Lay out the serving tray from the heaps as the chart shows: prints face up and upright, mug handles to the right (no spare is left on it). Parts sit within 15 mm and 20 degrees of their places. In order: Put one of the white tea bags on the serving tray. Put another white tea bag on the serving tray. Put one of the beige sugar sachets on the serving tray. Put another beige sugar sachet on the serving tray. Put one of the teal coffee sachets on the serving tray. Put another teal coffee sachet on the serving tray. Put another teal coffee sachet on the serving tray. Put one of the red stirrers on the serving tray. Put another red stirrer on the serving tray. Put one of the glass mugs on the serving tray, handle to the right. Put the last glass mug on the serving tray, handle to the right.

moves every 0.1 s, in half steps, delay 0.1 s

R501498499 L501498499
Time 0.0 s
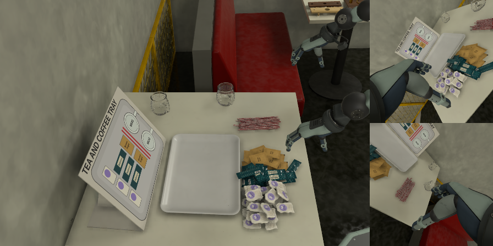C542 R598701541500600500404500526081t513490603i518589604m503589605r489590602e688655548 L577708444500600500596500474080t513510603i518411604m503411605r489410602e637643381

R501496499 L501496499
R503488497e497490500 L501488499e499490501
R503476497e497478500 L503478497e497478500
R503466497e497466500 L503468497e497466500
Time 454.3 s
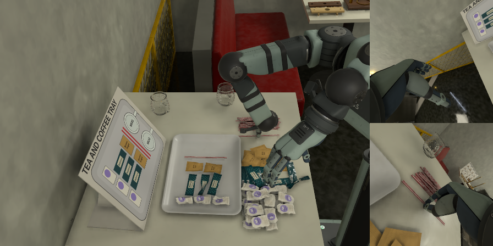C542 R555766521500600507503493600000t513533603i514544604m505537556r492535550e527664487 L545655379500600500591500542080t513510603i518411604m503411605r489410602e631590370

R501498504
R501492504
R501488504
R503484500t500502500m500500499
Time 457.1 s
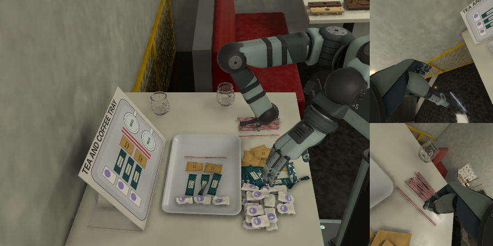C542 R555758521500600507503493600000t512534605i514542605m505537558r492535551e527656488 L544655380500600500591500542080t513510603i518411604m503411605r489410602e631590370

Rt500506498i500496499
Rt501507498i501494498r500500501
Rt501508498m500500499r500500499
Rt501507498r500501498
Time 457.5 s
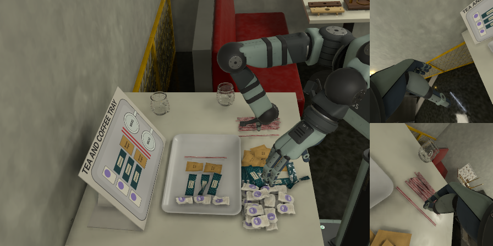C542 R555758521500600507504493600000t512535605i514543606m505537561r492534554e527656488 L544655380500600500591500542080t513510603i518411604m503411605r489410602e631590370

Rm500500498
Rt501506498i501494498
hold
hold
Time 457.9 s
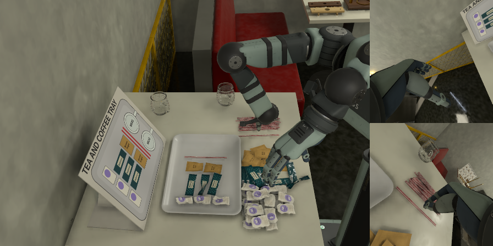C542 R555758521500600507504493600000t512535605i514544606m505537559r492535552e527656488 L544655380500600500591500542080t513510603i518411604m503411605r489410602e631590370

hold
hold
hold
hold
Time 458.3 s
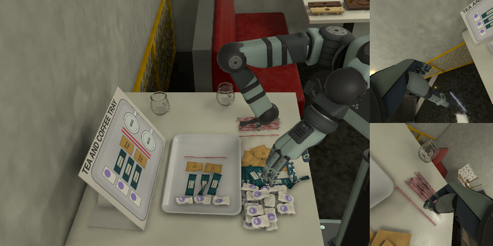C542 R555758521500600507504493600000t512535605i514544606m505537559r492535552e527656488 L544655380500600500591500542080t513510603i518411604m503411605r489410602e631590370

hold
hold
hold
hold
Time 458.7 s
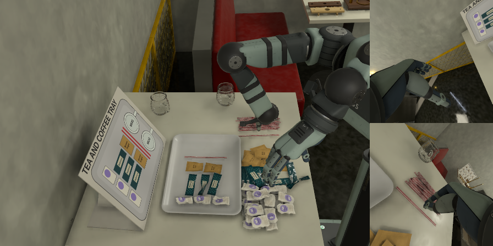C542 R555758521500600507504493600000t512535605i514544606m505537559r492535552e527656488 L544655380500600500591500542080t513510603i518411604m503411605r489410602e631590370

hold
hold
hold
hold
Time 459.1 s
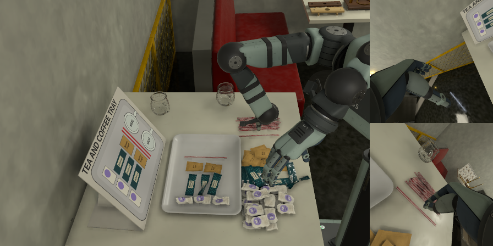C542 R555758521500600507504493600000t512535605i514544606m505537559r492535552e527656488 L544655380500600500591500542080t513510603i518411604m503411605r489410602e631590370

Rm500500499
hold
hold
hold
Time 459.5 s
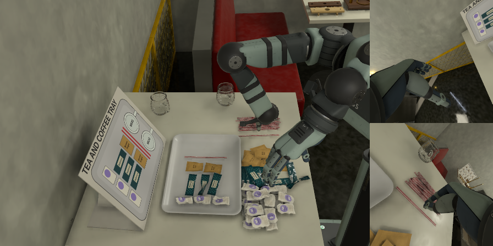C542 R555758521500600507504493600000t512535605i514544606m505537558r492535552e527656488 L544655380500600500591500542080t513510603i518411604m503411605r489410602e631590370

hold
hold
hold
hold
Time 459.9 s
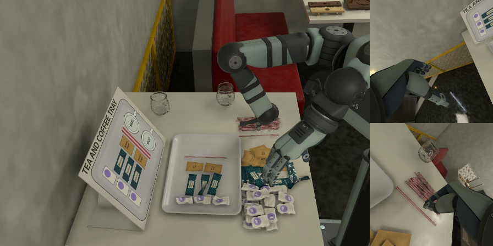C542 R555758521500600507504493600000t512535605i514544606m505537558r492535552e527656488 L544655380500600500591500542080t513510603i518411604m503411605r489410602e631590370

hold
hold
hold
hold
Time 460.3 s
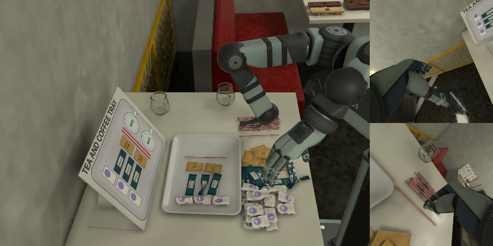C542 R555758521500600507504493600000t512535605i514544606m505537558r492535552e527656488 L544655380500600500591500542080t513510603i518411604m503411605r489410602e631590370

hold
hold
hold
hold
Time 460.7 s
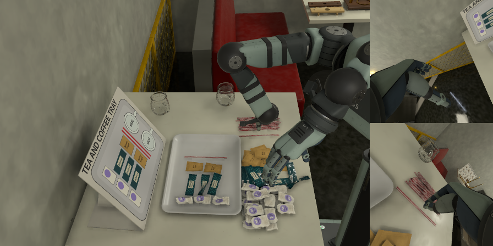C542 R555758521500600507504493600000t512535605i514544606m505537558r492535552e527656488 L544655380500600500591500542080t513510603i518411604m503411605r489410602e631590370

hold
hold
hold
hold
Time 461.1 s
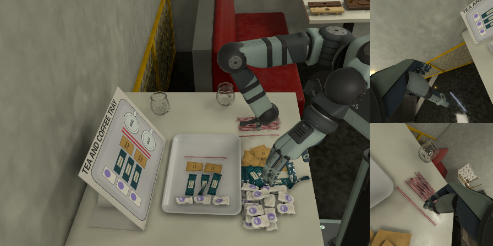C542 R555758521500600507504493600000t512535605i514544606m505537558r492535552e527656488 L544655380500600500591500542080t513510603i518411604m503411605r489410602e631590370

hold
hold
hold
hold
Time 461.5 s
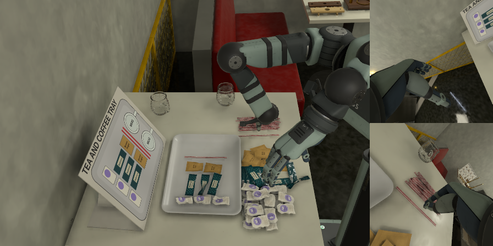C542 R555758521500600507504493600000t512535605i514544606m505537558r492535552e527656488 L544655380500600500591500542080t513510603i518411604m503411605r489410602e631590370

hold
hold
hold
hold
